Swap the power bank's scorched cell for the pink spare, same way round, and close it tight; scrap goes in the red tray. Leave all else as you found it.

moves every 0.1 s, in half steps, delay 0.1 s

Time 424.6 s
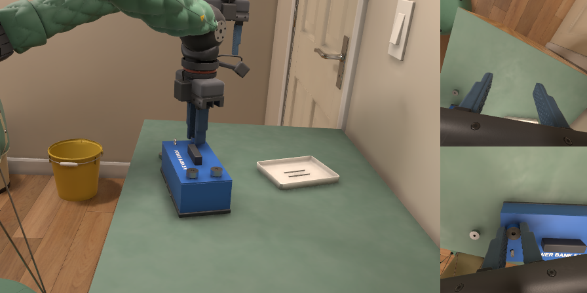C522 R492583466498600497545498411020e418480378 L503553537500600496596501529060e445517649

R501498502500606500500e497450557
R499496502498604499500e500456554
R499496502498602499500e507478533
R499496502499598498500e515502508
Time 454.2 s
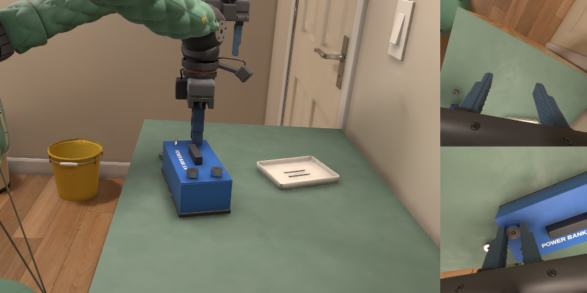C522 R491583467498600498510498401019e420486374 L503553537500600496596501529060e445517649

R499494502500522500500
hold
hold
R499494502500516500500e516516500
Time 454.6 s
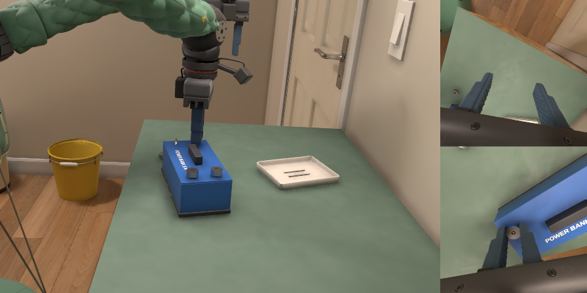C522 R491583467497600498495498400019e419484375 L503553537500600496596501529060e445517649

R499494502500530500500e519526493
R499494502499536498500e516516500
R497494503499538498500
R497496503500538500500
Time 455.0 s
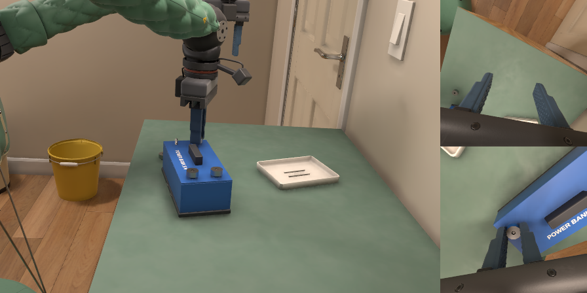C522 R491583467497600498479498402019e420487373 L503553537500600496596501529060e445517649

R497496503500536500500
R496496501500522500500
hold
R498496501
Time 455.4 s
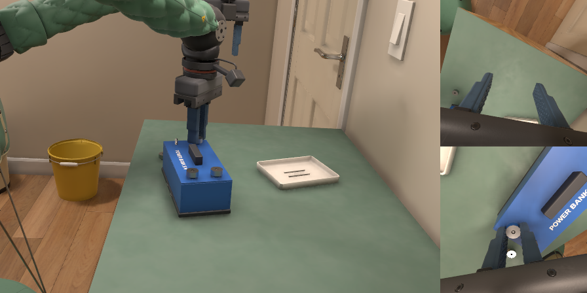C522 R491583468497600499457498410020e419484375 L503553537500600496596501529060e445517649

hold
hold
hold
R498496501500516500500e516518498
R498496501500530500500e518528491
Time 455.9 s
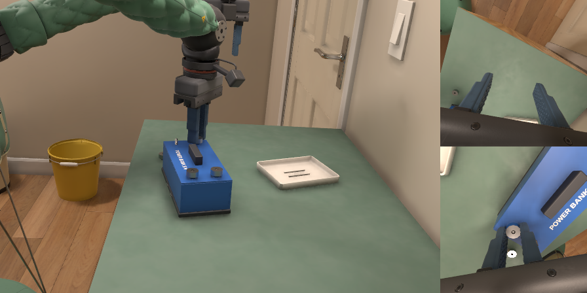C522 R491583468497600499456498410020e419484375 L503553537500600496596501529060e445517649

R498496501500534500500e516516498
R496496501500536500500e513500509
R494496502500534500500
R496496501498532501500
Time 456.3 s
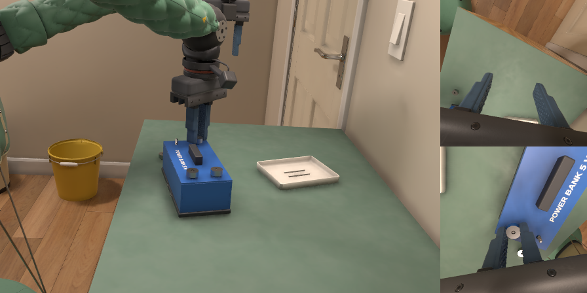C522 R491583469497600500435498424019e420486373 L503553537500600496596501529060e445517649

R496496501498520501500
hold
R496496499500504500500
hold
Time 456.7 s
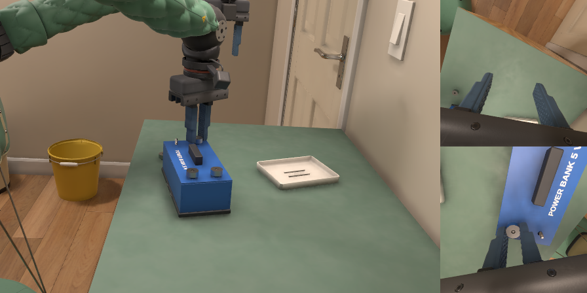C522 R491583469497600501426498432018e419484375 L503553537500600496596501529060e445517649

hold
R496496499498516501500e516516500
R496496499498530501500e521526494
R496496499500536500500e517514502
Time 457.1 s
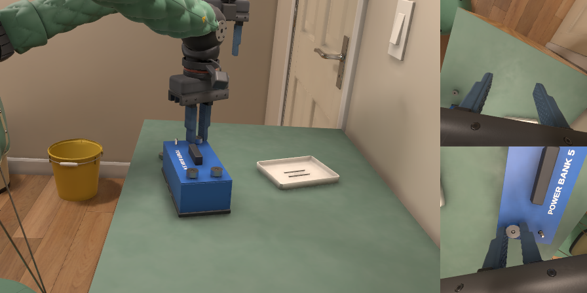C522 R491583469497600501422498438019e419486374 L503553537500600496596501529060e445517649

R496496499500538500500e511498511
R496496501498538501500
R496496501498534501500
R496496501500522500500
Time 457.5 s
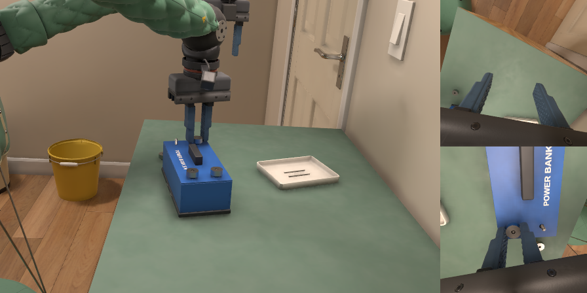C522 R491583470498600502407498462020e419485375 L503553537500600496596501529060e445517649

hold
hold
hold
R496496499498502501514
R496496499498502501510
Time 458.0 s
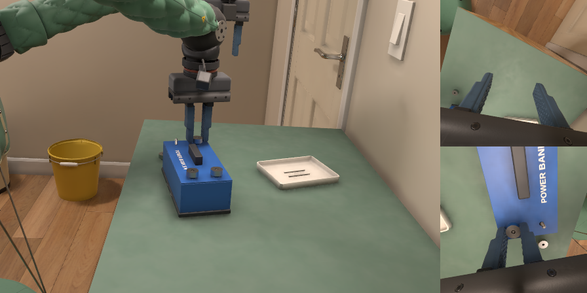C522 R491583470498600502406499466020e419485375 L503553537500600496596501529060e445517649

hold
hold
R499496502
R499486502
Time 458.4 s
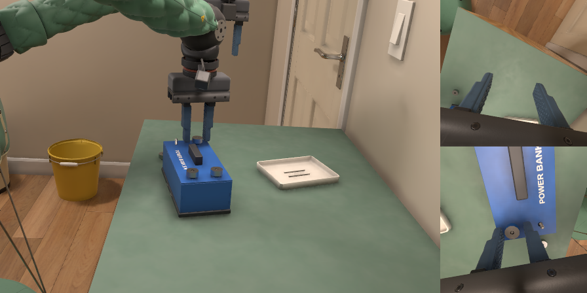C522 R491583469498600502406498467030e419484375 L503553537500600496596501529060e445517649

R499476502500498500500
R497474503500492500500
R497480503500484500505
R497482503500474500500
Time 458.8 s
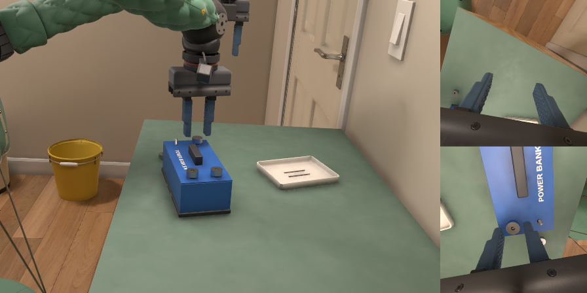C522 R491580470497600502407498464030e418483375 L503553537500600496596501529060e445517649

R495480504500466500500
R492480508500464500497
R487482512500464500500e516516498
R483488515500464500500e518516499
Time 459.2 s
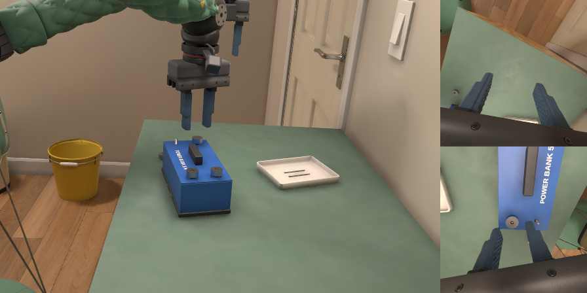C522 R490576470497600501417498444032e417485373 L503553537500600496596501529060e445517649

R481492515500464500500e517514502
R480494518500464500500e518512505
R482496517500464500500e518512505
R482496517500464500500e518512505
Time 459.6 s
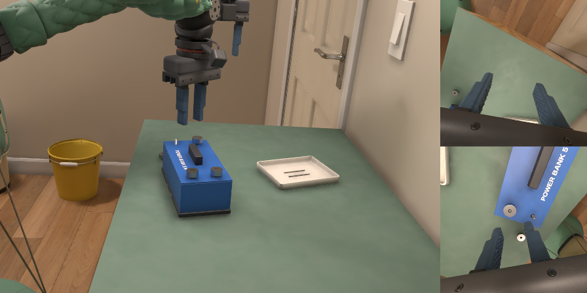C522 R486575472497600500436498424032e418487372 L503553537500600496596501529060e445517649

R479498516500464500500e518512505
R479498516500464500500e520512505
R482498517500462500500e520512505
R482496517500462500500e521512507
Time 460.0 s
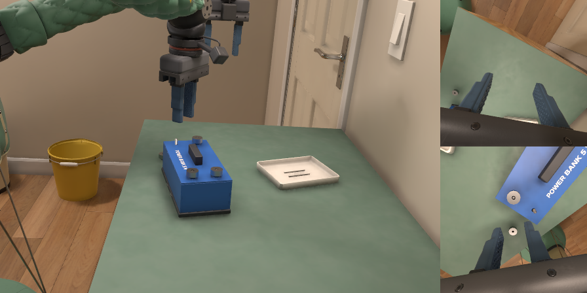C522 R483575475497600499459498409032e420489371 L503553537500600496596501529060e445517649

R482498517500464500500e519512507
R482500517500466500500e518512505
R481502515500464500500e520514505
R481502515500464500500e520514505
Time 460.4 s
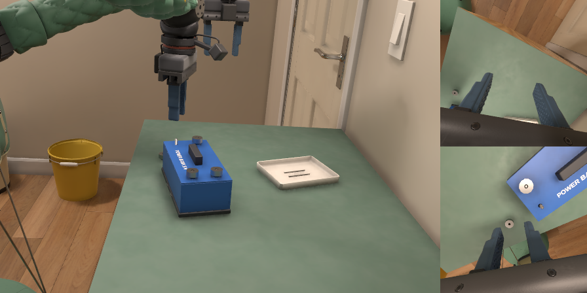C522 R480575478497600499485498401032e421490371 L503553537500600496596501529060e445518649

R481504515500464500500
R481508515500462500500
R483510513500464500500
R486514510500464500500
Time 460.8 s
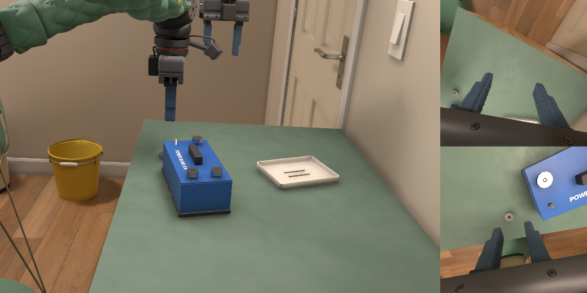C522 R476577480498600498513498401032e423492371 L503553537500600496596501529060e445517649

R488516509500464500500
R490518509500464500500e526524503
R494520508500464500500e526526503
R495520505500464500500e524524504
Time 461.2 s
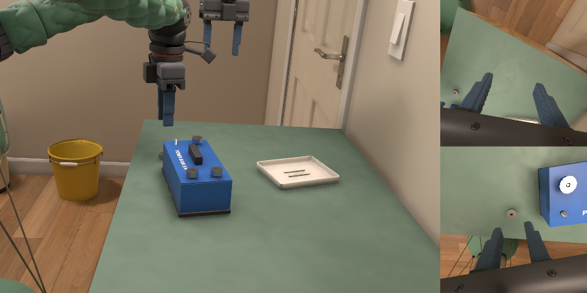C522 R475581481499600497540498408032e426495371 L503553537500600496596501529060e445517649

R495518505500464500500e521522502
R495518504500464500500e521522502
R497522503500462500500e521524502
R499520502499464498500e521524502
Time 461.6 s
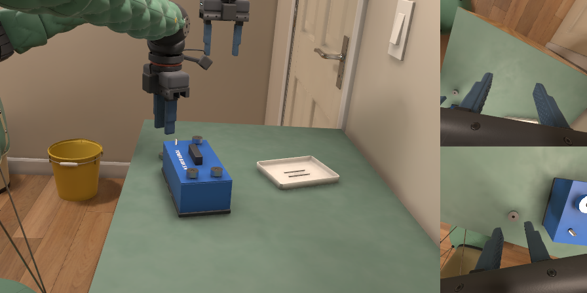C522 R475585482499600497563498422032e429500371 L503553537500600496596501529060e445517649

R499520502499464498500
R496520501500464500500
R496520501500464500500
R498520501500464500500
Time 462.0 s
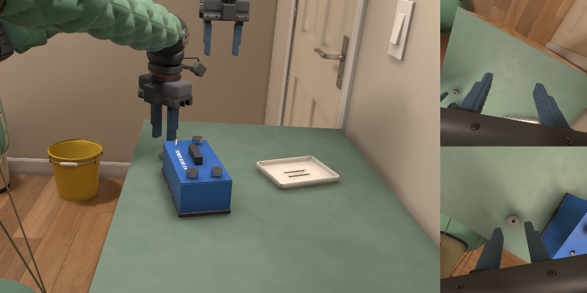C522 R475591482500600497582498443032e431503370 L503553537500600496596501529060e445517649

R500518500500466500500
R498514501500470500500e517524502
R498510501500478500500e515522502
hold
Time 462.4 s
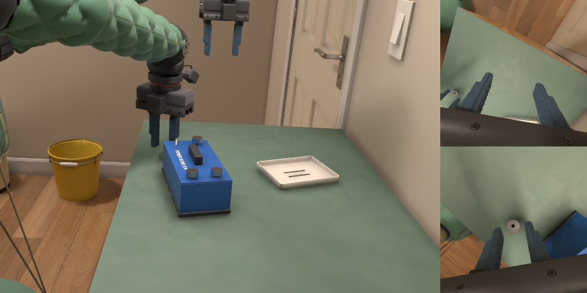C522 R476595482501600497594498465032e433507370 L503553537500600496596501529060e445517649

hold
hold
hold
R499498502
R499500502
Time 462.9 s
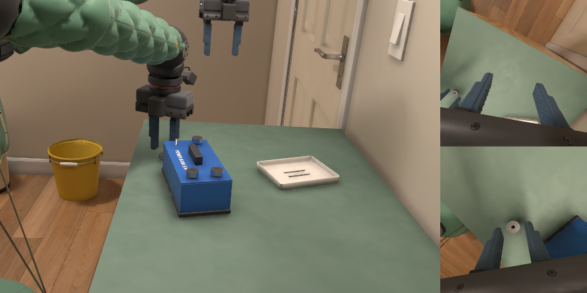C522 R476596482501600497595498469032e433508369 L503553537500600496596501529060e445517649

R498500501
hold
hold
hold
R497504503
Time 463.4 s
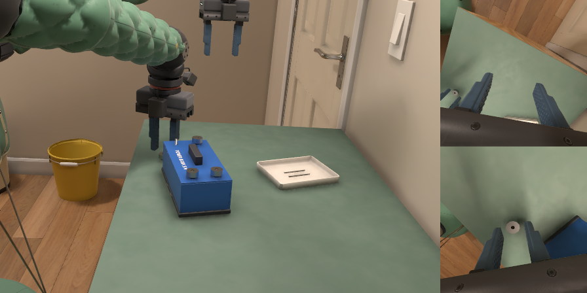C522 R476596482501600497595498469032e433508369 L503553537500600496596501529060e445517649

R497514503
R496516501
R496514501
hold
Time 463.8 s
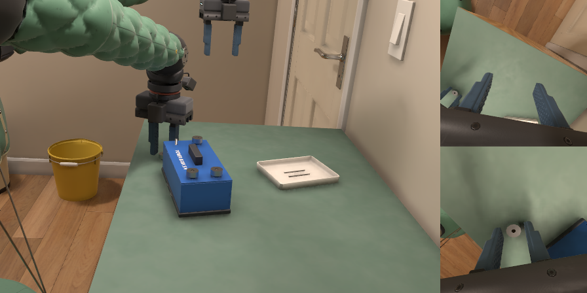C522 R476599482501600497595498469032e434509370 L503553537500600496596501529060e445517649

R499500502
R499498502500500500494
hold
R499496502500500500494
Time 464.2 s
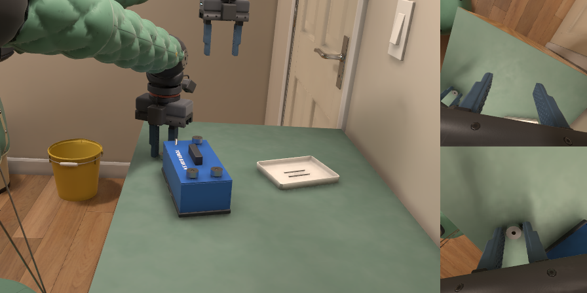C522 R476600482501600497595498469026e434509370 L503553537500600496596501529060e445517649

R499496502499500498494
R498496501499500498494
hold
hold
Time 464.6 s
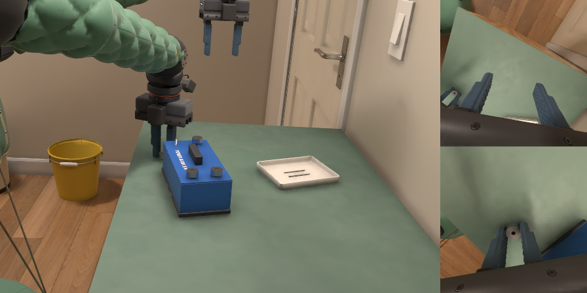C522 R476600482501600497595498469020e434509370 L503553537500600496596501529060e445517649

R497498503500500500494
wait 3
R498486501
R499478502500498500500
R497478503500492500500
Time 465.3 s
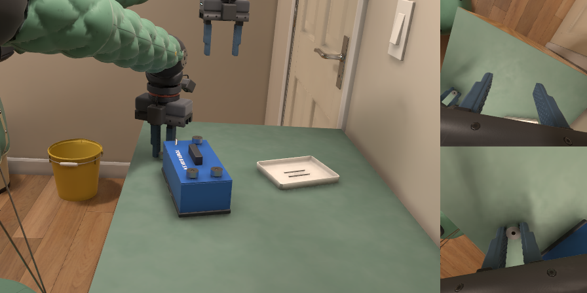C522 R476600482501600497595498469020e434509370 L503553537500600496596501529060e445517649

R497482503500484500500e509510502
R499480502500474500500e508512500
R500478500500466500500e506508500
R498476501500462500500e502494506
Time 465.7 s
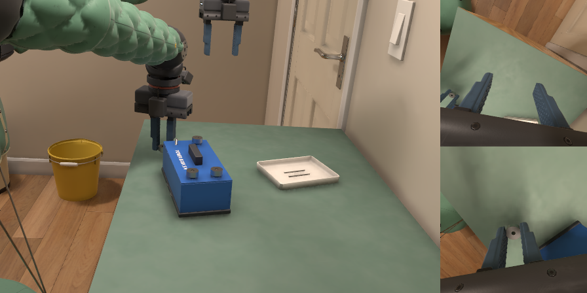C522 R476596482501600498598498481020e433509369 L503553537500600496596501529060e445517649

R498476501500462500500e495474514
R499476502498464501500e497478513
R499474502499462498500e502494506
R498476501500462500500e504504501
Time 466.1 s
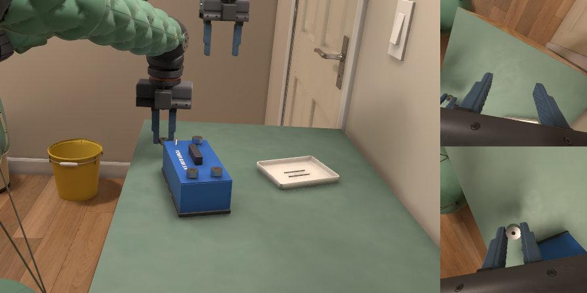C522 R477591482502600498600498509020e431505370 L503553537500600496596501529060e445517649

R498476501500464500500e506506500
R498476501500464500500e506508500
R498474501500464500500e504508501
R498474501500462500500e506508500
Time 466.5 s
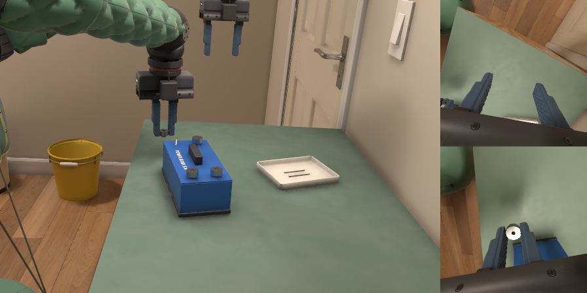C522 R477586483502600499593498536020e430505369 L503553537500600496596501529060e445517649

R498476501500462500500e506508500
R499476498500462500500e506508500
R499476498499464498500e504510499
R499474498499464498500e504508499
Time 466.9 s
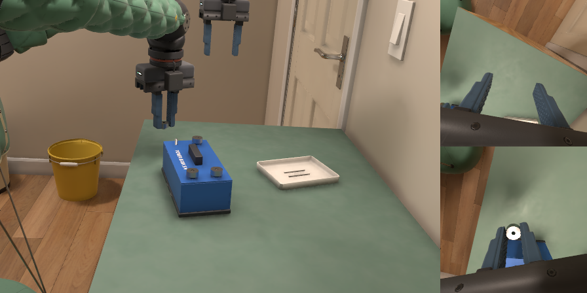C522 R477582483502600500579498561020e430506367 L503553537500600496596501529060e445517649

R499476496500464500500e506508500
R500478494500462500500e506510498
R502482493500464500500e499496502
R504484491500464500500e491482506
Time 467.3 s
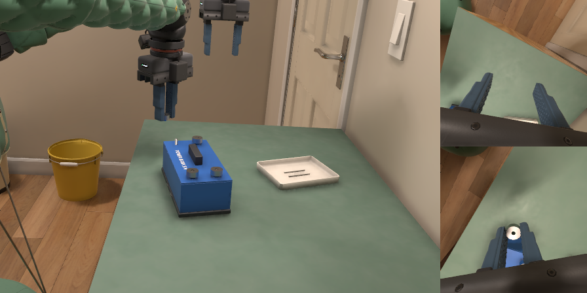C522 R478577482503600501559498581020e429507366 L503553537500600496596501529060e445517649

R503482489500462500500
R504484484500462500500
R505488482500462500500
R505492482499464498500
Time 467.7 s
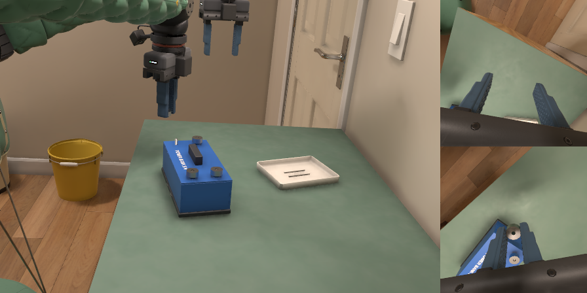C522 R479574480503600502534498594020e426505364 L503553537500600496596501529060e445517649

R504492484498464499500
R506494484498462501500
R506496484500464500500
R505498482500464500500e496504495
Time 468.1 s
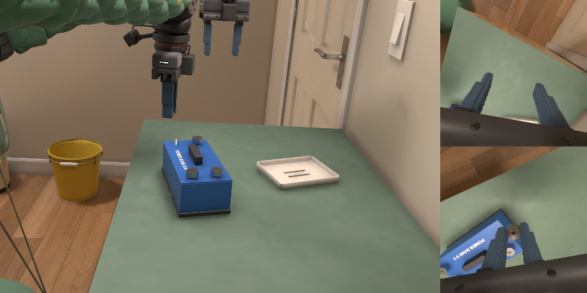C522 R481573477502600502506498600020e424508362 L503553537500600496596501529060e445517649

R505498482500462500500e495496497
R505498482500462500500
R505498482499464498500
R505498482499464498500
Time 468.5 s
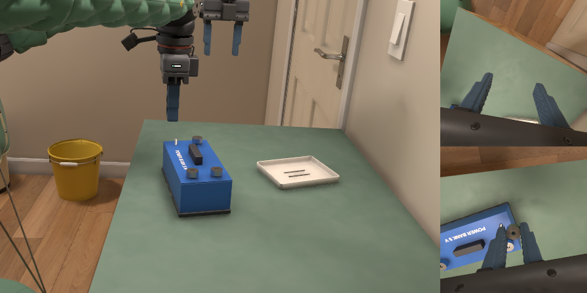C522 R482573473502600503479498598020e422508360 L503553537500600496596501529060e445517649

R505498482500464500500
R506500484500464500500
R505502486500464500500
R502504491500470500500
